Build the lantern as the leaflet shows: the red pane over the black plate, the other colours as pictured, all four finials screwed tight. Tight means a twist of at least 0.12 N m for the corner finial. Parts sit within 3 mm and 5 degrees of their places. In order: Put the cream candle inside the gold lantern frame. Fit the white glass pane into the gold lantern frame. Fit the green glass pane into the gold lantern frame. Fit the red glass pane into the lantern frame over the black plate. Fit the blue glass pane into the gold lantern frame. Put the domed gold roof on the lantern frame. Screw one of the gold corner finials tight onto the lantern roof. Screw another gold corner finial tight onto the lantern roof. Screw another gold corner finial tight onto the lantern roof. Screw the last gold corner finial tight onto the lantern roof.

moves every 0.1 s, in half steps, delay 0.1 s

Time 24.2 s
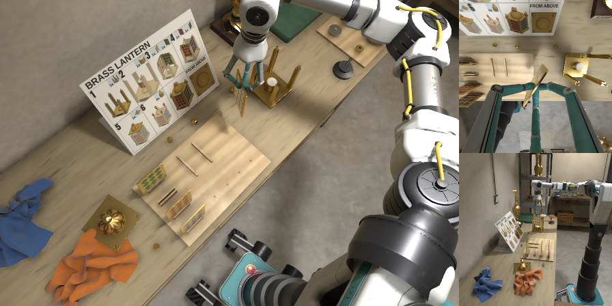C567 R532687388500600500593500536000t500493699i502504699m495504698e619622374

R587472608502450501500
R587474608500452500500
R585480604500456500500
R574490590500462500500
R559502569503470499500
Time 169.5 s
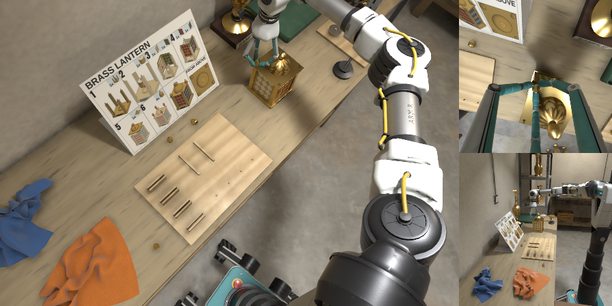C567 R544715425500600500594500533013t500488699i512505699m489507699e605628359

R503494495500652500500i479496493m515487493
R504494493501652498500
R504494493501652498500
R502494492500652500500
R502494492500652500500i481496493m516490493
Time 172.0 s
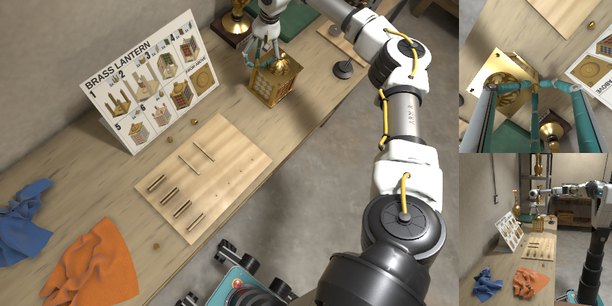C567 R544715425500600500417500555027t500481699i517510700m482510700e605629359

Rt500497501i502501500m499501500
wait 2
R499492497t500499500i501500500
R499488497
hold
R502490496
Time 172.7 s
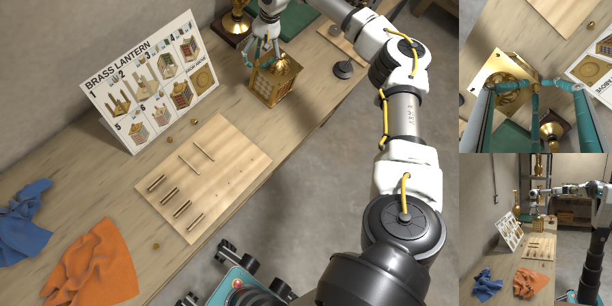C567 R544714425500600500417500555031t500478700i519511700m481511700e605629359

R502494496
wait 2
R500498496t500502499i498499499m503499499
R499500497500492500500t500502500i499499500m501499500
R499500497500450500500
R499498497500404500500
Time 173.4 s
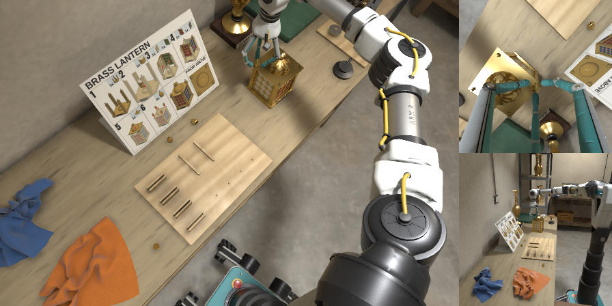C567 R544714425500600500415500553028t500479700i518510699m482510700e605629359

R502498496500368500500
R502496496500356500500
R502498496500352500500
R500498496500350500500
R500498496500350500500
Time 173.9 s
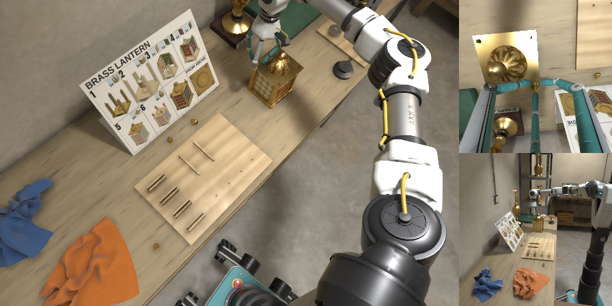C567 R544714425500600500408500462028t500480700i518510700m482510700e605629359

R500496496500350500500
R500496496502350501500
R500496496502350501500
R501498498500352500500
R501496498500352500500
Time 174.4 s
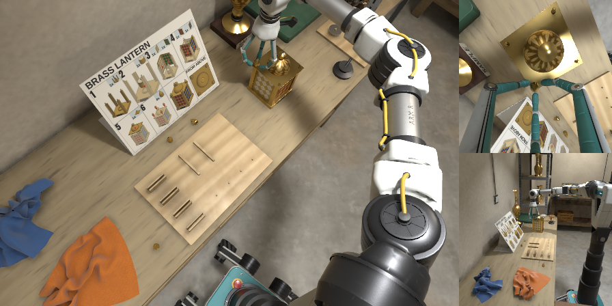C567 R544714425500600500492500400028t500480700i518510700m482510700e605629359

R499498497500350500500
R500496496500350500500
R500496496500350500500e496498500
R502496496500350500500
R501498498500350500500
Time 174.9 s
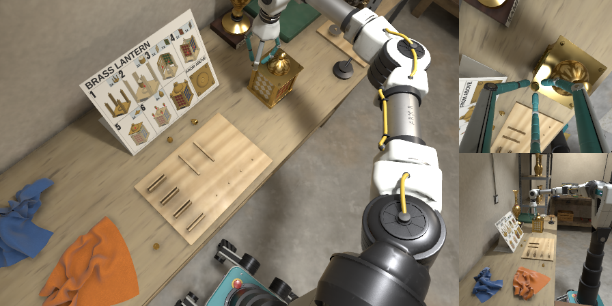C567 R544714425500600500585500447028t500480700i518510700m482510700e605629359

R502498496500350500500
R500498496500352500500
R500496496499352502500
R500496496500350500500
R502498496500350500500
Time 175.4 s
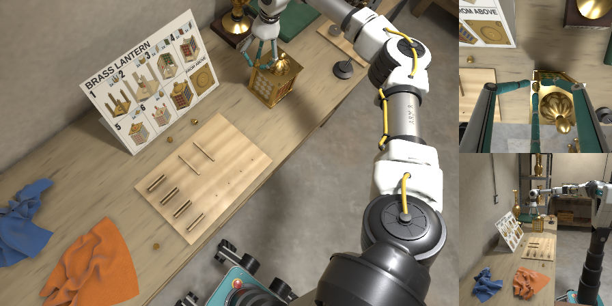C567 R544715425500600500580500560028t500480700i518510700m482510700e605629359

R502498496500350500500
R500498496500350500500
R499496497500350500500
R499498497500358500500t500504500i497499500m504499500
R501496498500396500500t500506500i495498500m505497500
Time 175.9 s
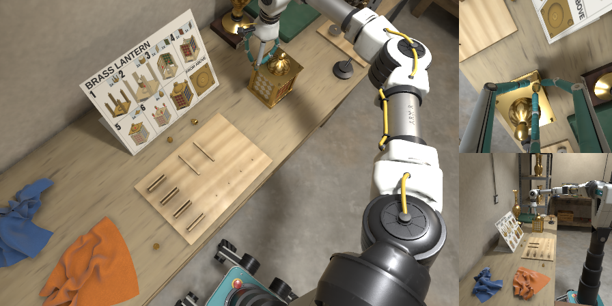C567 R544715425500600500494500600028t500480700i518510700m482510700e605629359

R500498496500440500500t500506500i495497500m505497500
R500496496t500506500i495497500m505497500
Rt500506500i495497500m501500500
Rt500505498i494497498m507496497
R500496496500500500500t500513494i483490492m519489491
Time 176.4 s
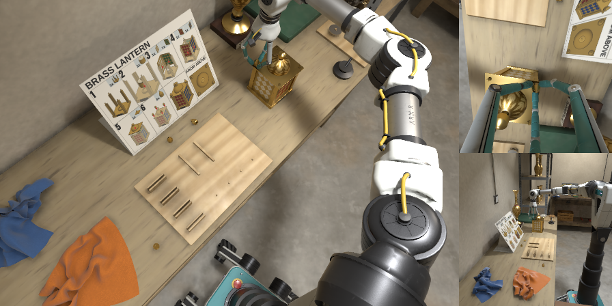C567 R544715425500600500458500591016t500487700i512508700m486507700e605629359

Rt500519492i476485488m526485488
Rt500518493i477486489m525487489
R500496496500526500500t500515494i481488491m521490491
R499496497500574500500t500513495i483489492m519491492e493500501
R499496497500618500500t500511496i484490493m518492493
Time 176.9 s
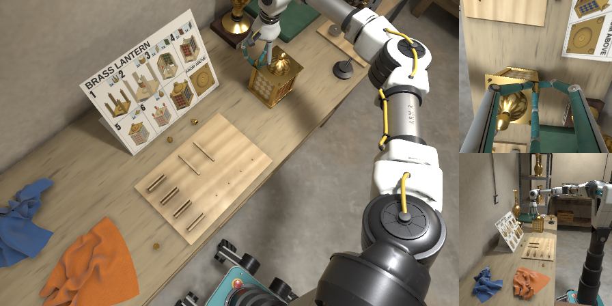C567 R544715425500600500471500596013t500489699i512507699m488507699e605629359

R499494497500644500500t500510497i485491494m516492494
R499496497500650500500i484491494
R500496496500652500500t500512496i482491493m517491493
R502496496500652500500t500514495i481490492m518490493
R502496496500652500500i480490492m519490493
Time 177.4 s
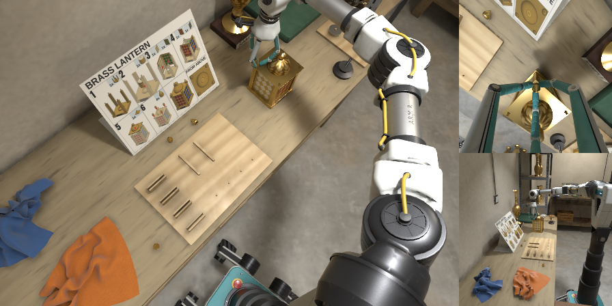C567 R544715425500600500571500571013t500488699i513507699m489507699e604629359

R502496496501654498500m518490493
R502494496501654498500i480491492
R502496496501654498500
R503496495502652501500e496500503
R503496495502652501500
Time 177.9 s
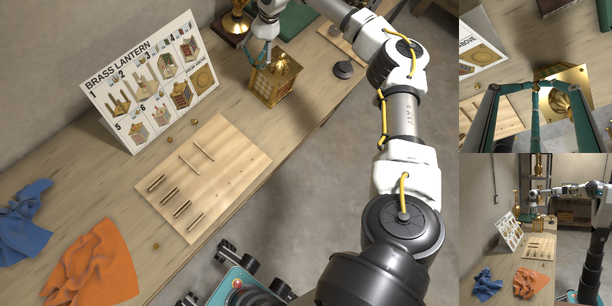C567 R544715425500600500595500467013t500488699i513506699m489506699e604629359

R503494495500652500500
R503494495500652500500t500514495m517492493
R503496495500652500500
R504494493500652500500
R504494493500654500500
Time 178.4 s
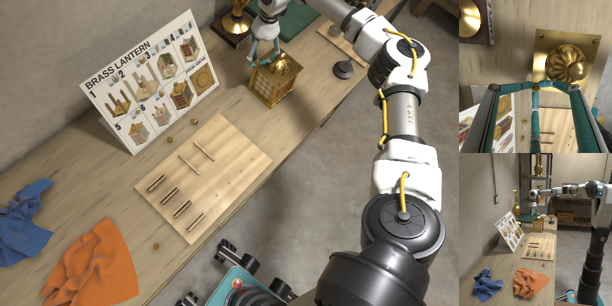C567 R544715425500600500513501401013t500487699i512506699m489506699e605629359

R502494492498654499500
R502494492498652499500
R502494492500652500500e492502503
R502494492500652500500e491498505
R499494493500652500500
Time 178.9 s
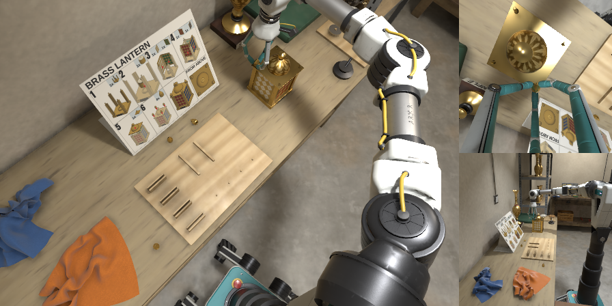C567 R544715425500600500416500445013t500488699i512507699m488506699e605629359

R499494493500652500500
R499494493500652500500
R499494493500652500500
R498494495500628500500t500506498i491495497m510496497
R500496496500490500500t500499500i500499500m500499500
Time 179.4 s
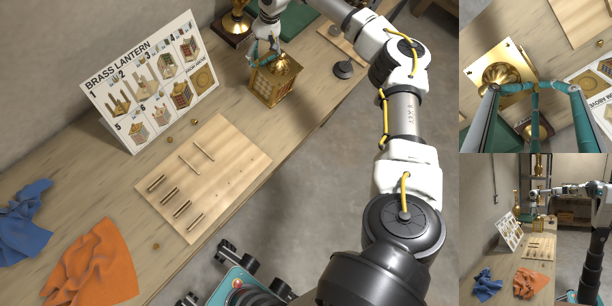C567 R545715425500600500413500549014t500488699i512507699m488506700e605629359

Rt500499500i501500500m499500500
Rt500499500i501501500m499501500
Rt500498500i502501500m500502500
Rt500497500i502501500m499502500
Rt500495500i504502500m497504499
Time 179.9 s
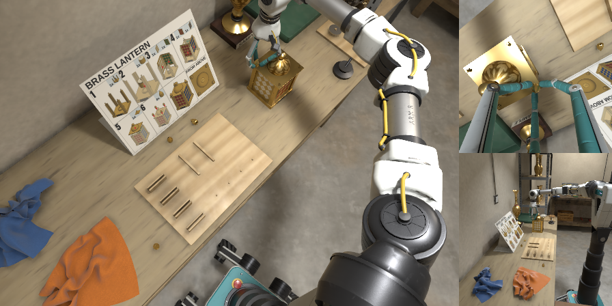C567 R544715425500600500403500526020t500484699i514509700m484507700e605629359

Rt500495500
Rm498502500
Rt500497500i502501499m498501500
R502494496
R502490496i501500500
R502486496
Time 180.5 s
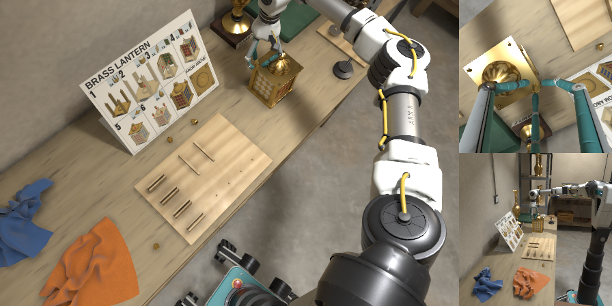C567 R545715425500600500404500526031t500478699i519511699m481511699e605629359

hold
hold
hold
R499496497i499499500m501500500
R497498496501492503500t500502500i496498499m504498499
R497498496501454503500t500509497i488493496m512493496
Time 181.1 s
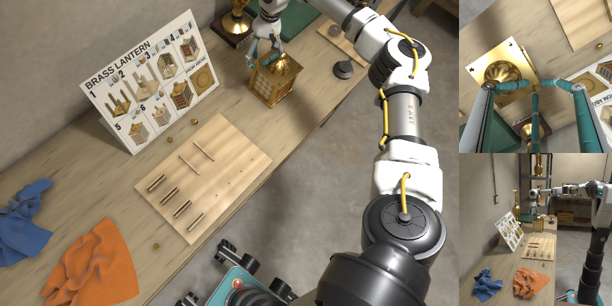C567 R544714425500600500403500526029t500478699i517510699m482511699e605629359

R500498496500408500500t500502499i497498499m503498499
R500496496500374500500t500498501i504502501m496502501
R500498496500362500500i507504502m495504502
R500498496500358500500i504502501
R500498496502358501500m499501501
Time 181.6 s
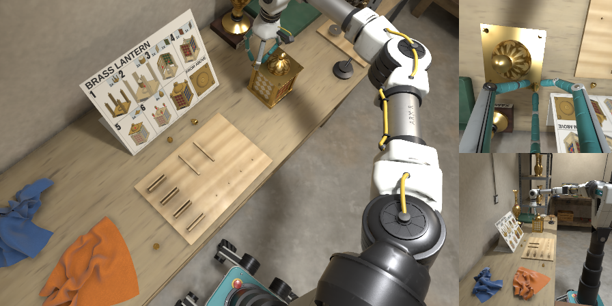C567 R544714425500600500415499447029t500480699i518510699m482511699e605629359

R500496496502358501500
R501496498502358501500
R502496496501356498500
R502498496501356498500
R500498496500356500500
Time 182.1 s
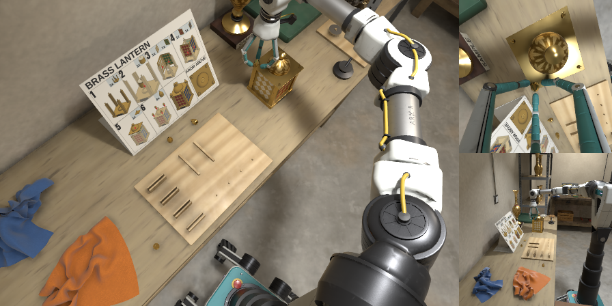C567 R544714425500600500504500400029t500479699i518510699m481511700e605629359

R499498497502358501500
R499498497502358501500
R500496496502358501500e494498504
R502496496500356500500
R502496496500356500500
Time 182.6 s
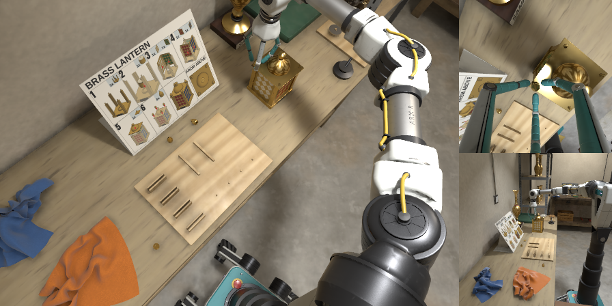C567 R544714425500600500588500453029t500479699i518510699m481511700e605629359

R502498496500356500500
R500498496500358500500
R500498496500358500500
R500498496502358501500
R502498496502356501500
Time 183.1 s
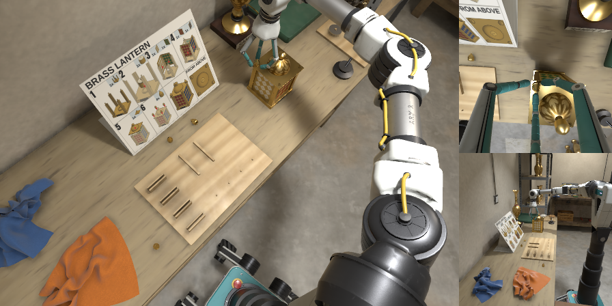C567 R544715425500600500585500553029t500479699i518510699m481511700e605629359

R502496496502356501500
R501496498500356500500
R499496497500364500500t500502500i498499500m503499500
R499498497500400500500t500504500i496498500m505497500
R500496496500444500500t500504500
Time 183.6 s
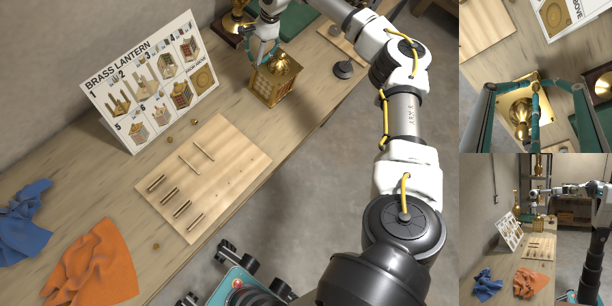C567 R544715425499600500502500600024t500482699i516509699m484509700e605629359

R500496496500478500500t500504500i496498500m505497500
Rt500504500i496498500m505497500
Rt500504500i496498500m501499499
Rt500501500i500501500m500500499
Rt500509497i488493496m514492495
Rt500516494i479488491m525486490
R502498496500524500500t500517493i477487490m526486489
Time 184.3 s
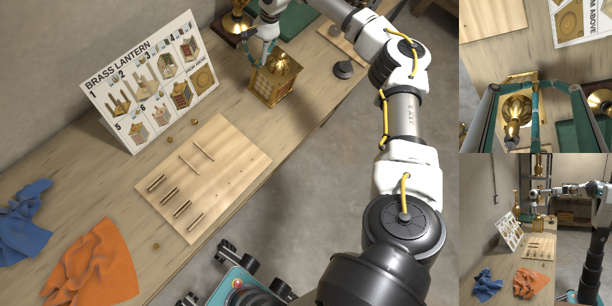C567 R544715425500600500492500600014t500487699i512507699m488507700e605629359

R500496496500564500500
R500496496500602500500i477488490m524486489
R499496497500624500500i476489490e495496502
R499496497500630500500i475491489m522483489
R501496498500632500500t500516494i473491489m524482488
